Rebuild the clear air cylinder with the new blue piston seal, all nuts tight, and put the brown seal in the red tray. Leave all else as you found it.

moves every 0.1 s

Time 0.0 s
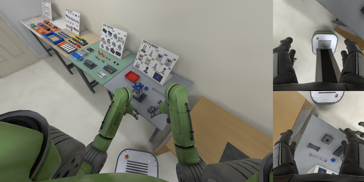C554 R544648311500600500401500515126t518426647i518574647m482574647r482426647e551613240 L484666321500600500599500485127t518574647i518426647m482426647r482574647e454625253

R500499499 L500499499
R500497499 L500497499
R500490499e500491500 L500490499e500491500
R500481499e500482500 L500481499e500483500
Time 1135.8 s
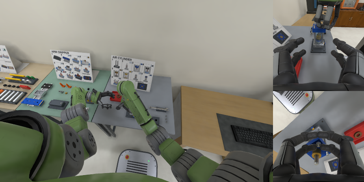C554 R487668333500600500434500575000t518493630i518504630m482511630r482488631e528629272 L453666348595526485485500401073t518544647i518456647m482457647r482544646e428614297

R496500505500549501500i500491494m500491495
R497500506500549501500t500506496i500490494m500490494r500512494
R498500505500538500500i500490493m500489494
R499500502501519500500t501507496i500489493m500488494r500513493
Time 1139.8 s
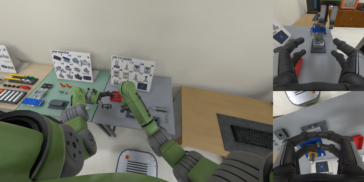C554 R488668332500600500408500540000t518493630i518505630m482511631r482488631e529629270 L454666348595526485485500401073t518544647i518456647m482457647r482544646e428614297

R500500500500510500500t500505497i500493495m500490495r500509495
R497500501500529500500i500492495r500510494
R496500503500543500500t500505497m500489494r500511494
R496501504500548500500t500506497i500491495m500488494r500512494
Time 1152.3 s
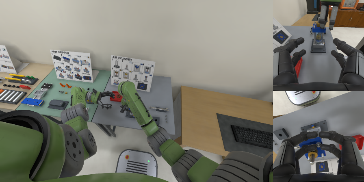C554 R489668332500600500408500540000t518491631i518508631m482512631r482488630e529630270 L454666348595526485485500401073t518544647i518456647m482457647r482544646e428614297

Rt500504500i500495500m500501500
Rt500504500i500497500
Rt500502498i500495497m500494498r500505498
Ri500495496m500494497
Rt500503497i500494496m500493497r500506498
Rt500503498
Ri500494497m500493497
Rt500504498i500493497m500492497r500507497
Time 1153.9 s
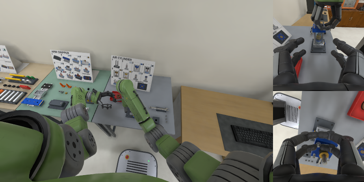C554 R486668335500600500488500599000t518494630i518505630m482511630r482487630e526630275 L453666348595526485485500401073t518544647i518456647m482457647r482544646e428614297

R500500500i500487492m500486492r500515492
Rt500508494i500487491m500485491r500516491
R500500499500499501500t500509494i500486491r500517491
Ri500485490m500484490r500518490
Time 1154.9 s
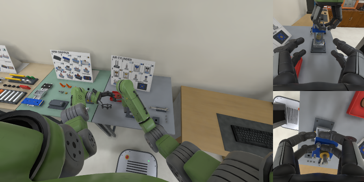C554 R486668335500600500490500599008t518487630i518511630m482513630r482486630e526631274 L453666348595526485485500401073t518544647i518456647m482457647r482544646e428614297

Rr500496501
Rr500498501
Rr500500501
R502499497500489500500
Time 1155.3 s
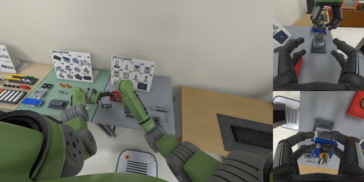C554 R486668335500600500488500599015t518484631i518515631m482516631r482484631e527631274 L454666348595526485485500401073t518544647i518456647m482457647r482544646e428614297

R503499494500471500500
R503499492500457500500
R504499492500452500500
R506500493500451500500
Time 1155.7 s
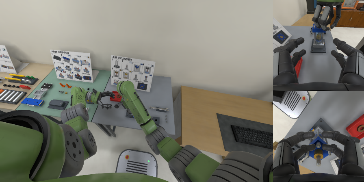C554 R487668333500600500434500575015t518484631i518515631m482516631r482485631e528631272 L454666348595526485485500401073t518544647i518456647m482457647r482544646e428614297

R507500494500451500500
R506500496500462500500
R503499498500481500500
hold
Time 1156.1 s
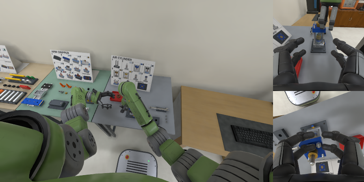C554 R488668332500600500408500540015t518484631i518515631m482516631r482485631e529631270 L453666348595526485485500401073t518544647i518456647m482457647r482544646e428614297

R501499499500499500500
hold
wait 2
Rt500505500i500495500m500495500r500506500
hold
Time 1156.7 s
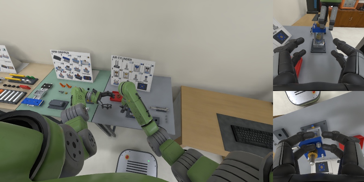C554 R489668332500600500408500540014t518485631i518515631m482516631r482485631e529630270 L454666348595526485485500401073t518544647i518456647m482457647r482544646e428614297

Rt500505500i500495500m500494500
Rt500504500i500495500m500499499r500500499
Rt500503500i500495500r500500499
Rt500503500i500495500m500500499
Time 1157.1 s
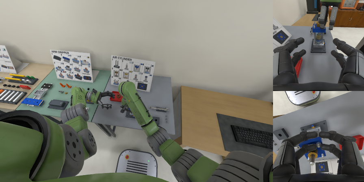C554 R489668332500600500408500540001t518491631i518508631m482513631r482487631e529630270 L454666348595526485485500401073t518544647i518456647m482457647r482544646e428614297

Rt500504500i500496500
Rt500499499i500499499m500499499r500502499
Rt500504496i500492494m500491495r500510495
Rt500511491i500481486m500480488r500520487
Rt500510493i500485489m500484490r500517489
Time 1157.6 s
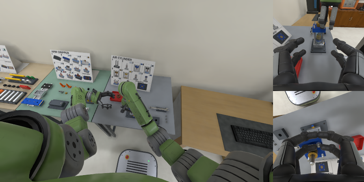C554 R489668332500600500408500540000t518493629i518505629m482512630r482488631e529631270 L454666348595526485485500401073t518544647i518456647m482457647r482544646e428614297

hold
R499500500500511500500i500486490m500483490
R497499501500529500500t500509494i500485490m500482489r500518488
R495499503500543500500t500510494i500484489r500519488
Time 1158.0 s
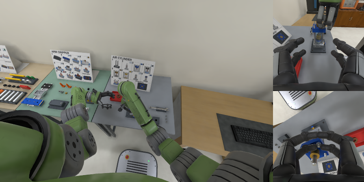C554 R488668332500600500422500562000t518494629i518504629m482512630r482488631e528631271 L453666348595526485485500401073t518544647i518456647m482457647r482544646e428614297

R495499505500548500500t500510493i500484488m500481488r500520487
R496499505500549500500t500511492i500483487m500480487r500521486
R497499506500549500500i500482487
R498499505500538500500t500512492m500479486r500522485
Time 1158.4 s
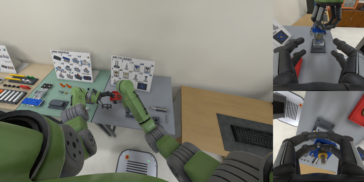C554 R486668335500600499480501598000t518494629i518504629m482511630r482488631e526631274 L453666348595526485485500401073t518544647i518456647m482457647r482544646e428614297

R499499503501519501500i500481486m500479485r500523484
R500499501501505501500t500512491i500481485m500478484
Rt500513491i500480485r500524483
Rt500513490i500479484m500477483r500525482
Rt500511492i500482486m500479485r500523484
Rt500503497i500493494m500488493r500513492
Rt500494501i500506500m500500499r500502498
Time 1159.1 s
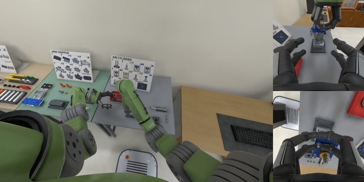C554 R486668335500600500490500599000t518494629i518504629m482511630r482488631e526631275 L453666348595526485485500401073t518544647i518456647m482457647r482544646e427614297

Rt500491502i500512502m500504501r500497500
Rm500505501r500497500
R500499499r500497500
Rr500498500
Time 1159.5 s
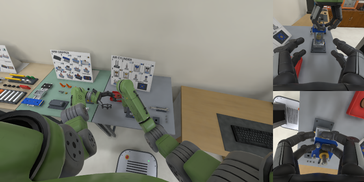C554 R486668335500600500489500599013t518485631i518515630m482515631r482485630e526631274 L454666348595526485485500401073t518544647i518456647m482457647r482544646e428614297

Ri500501500
R502499497500489500500
R503499494500471500500r500501500
R504500492500457500500
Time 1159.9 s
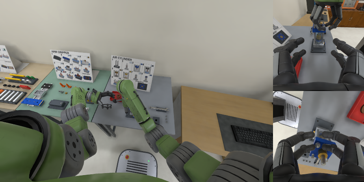C554 R486668335500600500471500596015t518485631i518516631m482516631r482484630e527631274 L454666348595526485485500401073t518544647i518456647m482457647r482544646e428614297

R504500492500452500500
R505499493500451500500
R506499494500451500500
R506500496500462500500
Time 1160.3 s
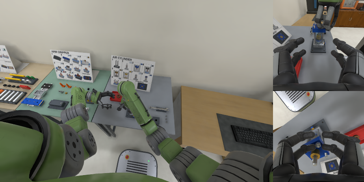C554 R488668332500600500417500555015t518485631i518516631m482516631r482485630e529631271 L454666348595526485485500401073t518544647i518456647m482457647r482544646e428614297

R504500497500481500500
hold
R501499499
hold
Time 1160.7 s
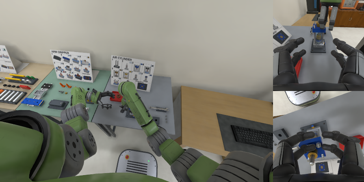C554 R488669332500600500408500540015t518485631i518516631m482516631r482485630e529631271 L454666348595526485485500401073t518544647i518456647m482457647r482544646e428614297

Rt500505500i500495500m500495500r500505500
hold
Ri500495500m500495500r500505500
Rt500504500i500495500m500495500r500499500
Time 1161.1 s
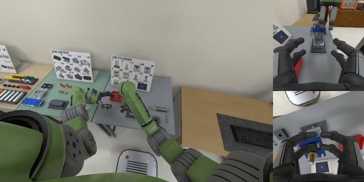C554 R488668332500600500409500540006t518489631i518511631m482512631r482487631e529631271 L454666348595526485485500401073t518544647i518456647m482457647r482544646e428614297

Ri500495500m500499499
Rt500504500i500495500
Rt500504500i500496500m500500499
Rt500501498i500497498m500496498r500504498
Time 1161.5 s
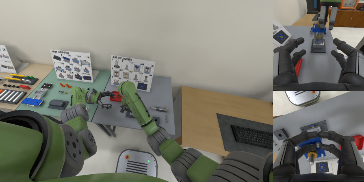C554 R488668332500600500409500540000t518493631i518507631m482512631r482486631e529631271 L454666348595526485485500401073t518544647i518456647m482457647r482544646e428614297

Rt500502497i500495496m500493497r500506497
Rt500502497i500494496m500492497r500507497
Rm500493497r500506498
hold
R499500499500510500500i500496498e499497500
R497500501500528500500e497497502
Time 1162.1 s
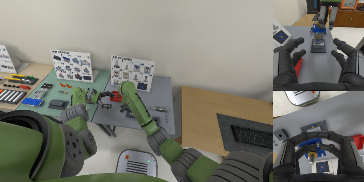C554 R488668332500600500409500541000t518493630i518505630m482511631r482487630e529630271 L454666348595526485485500401073t518544647i518456647m482457647r482544646e428614297

R496500502500543500500
R496500504500548500500t500503499i500495498m500493497
R496499505500549500500i500495497m500492496r500507497
R497499505500549501500t500504498i500494497m500491496r500508496
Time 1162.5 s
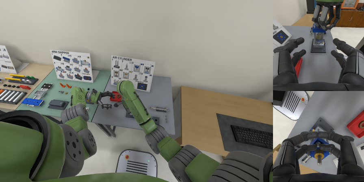C554 R486669334500600500455500589000t518493630i518505630m482511631r482487630e527630273 L454666348595526485485500401073t518544647i518456647m482457647r482544646e428614297

R498499504501539501500t500505497i500493496m500491495r500509496
R499499501501520500500i500492495m500490494r500510495
R499499499500505500500t500505497m500489494r500511495
Rt500506496i500491494m500488493r500512494
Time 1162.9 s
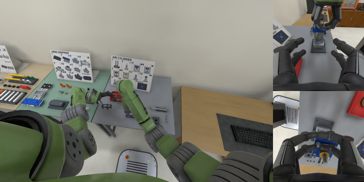C554 R486668335500600500490500599000t518493630i518505630m482511631r482487630e526630274 L453666348595526485485500401073t518544647i518456647m482457647r482544646e427614297

Ri500490494
Rt500505497i500492495m500489494r500511494
Rt500499499i500499498m500495497r500506497
Rt500493500i500508500m500502499r500500499
Rt500491501i500511501m500505500r500498500
R500499499m500506500r500497500
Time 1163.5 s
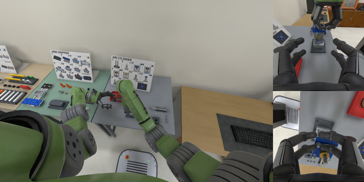C554 R486669335500600500489500599006t518488630i518510629m482512630r482487630e526630274 L453666348595526485485500401073t518544647i518456647m482457647r482544646e428614297

hold
Rm500502500
hold
R502499497500490500500m500499500
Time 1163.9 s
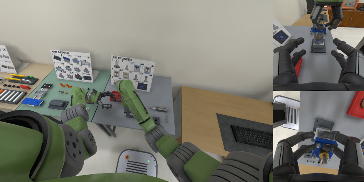C554 R486668335500600500489500599015t518484631i518516630m482516631r482484630e527630274 L454666348595526485485500401073t518544647i518456647m482457647r482544646e428614297

R502499494500471500500
R503499492500457500500
R505500492500452500500
R506500493500451500500
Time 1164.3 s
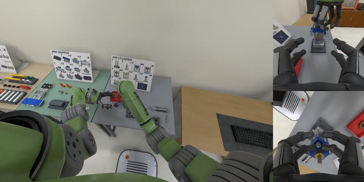C554 R487668333500600500441500581015t518484631i518516630m482515631r482484630e528630272 L454666348595526485485500401073t518544647i518456647m482457647r482544646e428614297

R507500494500451500500
R505499496500462500500
R503499497500481500500
hold
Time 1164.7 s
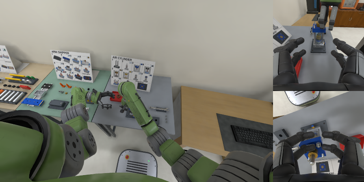C554 R488669332500600500409500541015t518484631i518516630m482515631r482484630e529630270 L454666348595526485485500401073t518544647i518456647m482457647r482544646e428614297

R501499499500499500500
hold
hold
hold
Rt500505500i500495500m500495500r500505500
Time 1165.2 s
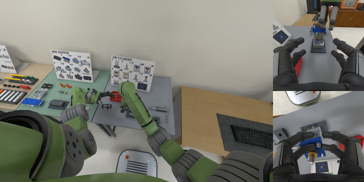C554 R488669332500600500408500540015t518484631i518516630m482515631r482484630e529630270 L454666348595526485485500401073t518544647i518456647m482457647r482544646e428614297

hold
Rt500505500i500495500m500495500
Rt500504500i500495500m500498500r500505500
Rt500503500i500495500m500500499r500500499
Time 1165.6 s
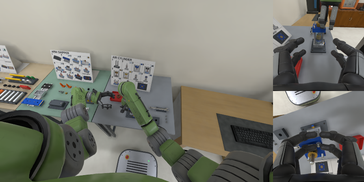C554 R488668332500600500408500540003t518491631i518509631m482512631r482488631e529630270 L454666348595526485485500401073t518544647i518456647m482457647r482544646e428614297

Rt500503500i500495500r500500499
Rt500504500i500495500
Rt500504500i500497500
Rt500502498i500495497m500495498r500505498
Rt500501497
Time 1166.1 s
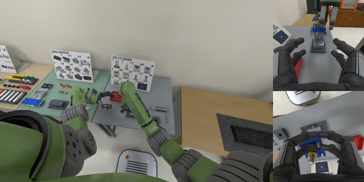C554 R488669332500600500408500540000t518493631i518506631m482512630r482488630e529630270 L454666348595526485485500401073t518544647i518456647m482457647r482544646e428614297

Rt500503497i500494496m500494498r500507498
Ri500494496m500493497r500508497
R499500500500511500500i500493496m500492496
R497500501500529500500t500505498m500491496r500509496
R496500503500543500500t500505497i500492495m500490495r500510495
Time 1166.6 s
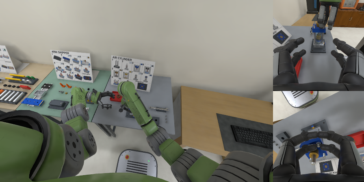C554 R488668332500600500417500556000t518493630i518505630m482512631r482488631e528630271 L453666348595526485485500401073t518544647i518456647m482457647r482544646e428614297

R495500504500548500500t500506497i500491495m500489495r500511495
R496500505500549501500t500506496i500490494m500489494r500512494
R498500506500549501500m500488493r500513493
R499500505500538500500t500507495i500489493m500487492
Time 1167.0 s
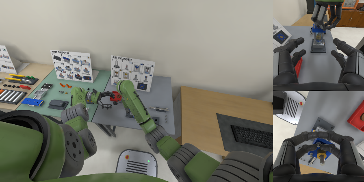C554 R486668335500600500472500596000t518494630i518505630m482511631r482488631e527631274 L453666348595526485485500401073t518544647i518456647m482457647r482544646e428614297

R500500502500520500500i500488493r500514492
Rt500508495i500488492m500486492r500515491
Ri500487492m500485491r500516491
Rt500509494i500486491m500484490r500517490
Rt500507495i500488492m500486491r500515491
Rt500501498i500497497m500493496r500508496
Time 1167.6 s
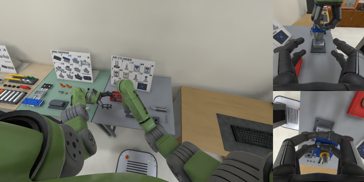C554 R486668335500600500489500599000t518494630i518504630m482511631r482488631e526630275 L453666348595526485485500401073t518544647i518456647m482457647r482544646e428614297

R500500499t500493500i500507500m500501499r500500499
Rt500491501i500511501m500504500r500497500
Rm500505500r500496500
hold
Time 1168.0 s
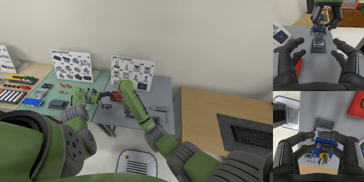C554 R486669335500600500489500599011t518486630i518513630m482514630r482486630e526631274 L453666348595526485485500401073t518544647i518456647m482457647r482544646e428614297

Rm500502500r500498500
hold
R502499497501490500500
R503499494501471500500r500501500
